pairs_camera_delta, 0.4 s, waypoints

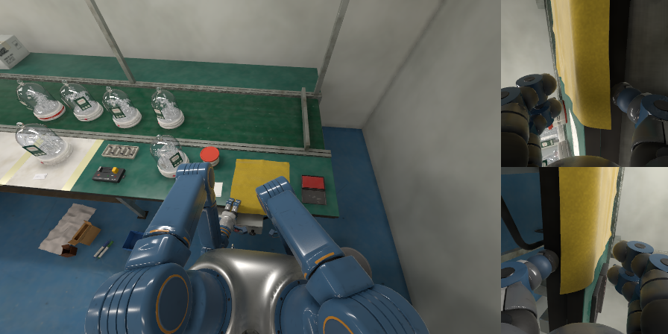R 151 204 886, -12 -62 78, 3 -79 -62, 52, tips 0 -38 116, 15 37 117, -15 36 118. L -69 186 899, 30 -58 76, -3 79 61, 51, tips 0 37 116, 15 -36 117, -15 -36 117. Camera 849, 0 -56 -83

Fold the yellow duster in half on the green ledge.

R: position x=-1 y=+1 z=-4 grip=-14 thumb thumb_x=+0 thumb_y=+8 thumb_z=+0 index index_x=+0 index_y=-8 index_z=+0 middle middle_x=+0 middle_y=-8 middle_z=+0 | L: position x=+0 y=+0 z=-4 grip=-15 thumb thumb_x=+0 thumb_y=-9 thumb_z=+0 index index_x=+0 index_y=+8 index_z=+0 middle middle_x=+0 middle_y=+8 middle_z=+0
